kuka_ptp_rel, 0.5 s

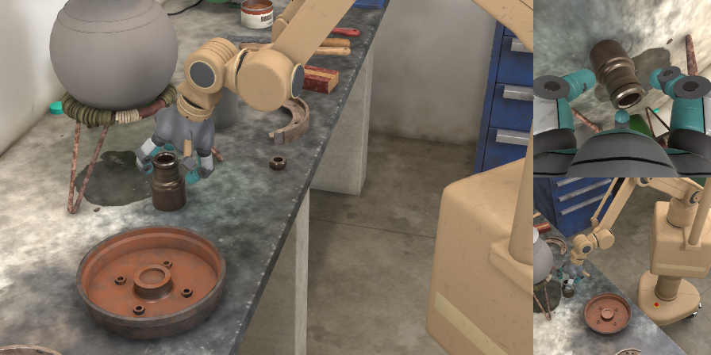R joints -37 59 146 0 65 0, 580 420 91, 33 26 -91, 72 55 42, 71, tips 0 -45 119, 40 23 119, -40 23 119. Torso joints 105. Camera -555 849 838, 74 -40 -55, -48 -87 -1

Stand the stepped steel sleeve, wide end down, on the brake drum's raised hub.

PTP_REL {A1 0.08, A2 1.66, A3 0.17, A4 0.04, A5 0.02, A6 -0.09}
GRIP(62.6)
SET_thumb({thumb_x 0.0, thumb_y 5.4, thumb_z -0.2})
SET_index({index_x -5.7, index_y -3.4, index_z -0.1})
SET_middle({middle_x 5.7, middle_y -3.4, middle_z -0.1})
